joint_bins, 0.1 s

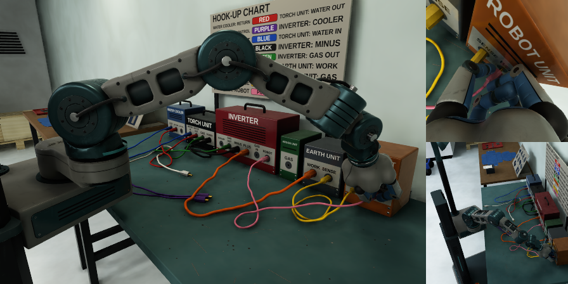R joints 101 -41 64 61 -27 22 66, 461 -631 59, 60 -19 -78, -31 -95 0, 12, tips 0 -17 158, -13 0 129, 0 14 155, 23 0 97. Torso joints 597. Base. Camera -284 -629 391, 81 52 -28, 53 -84 -2

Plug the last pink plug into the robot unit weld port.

128 128 128 128 128 128 128 0 128 130 127 128 128 128 128 128 128 128 128 128 128 128 128 128
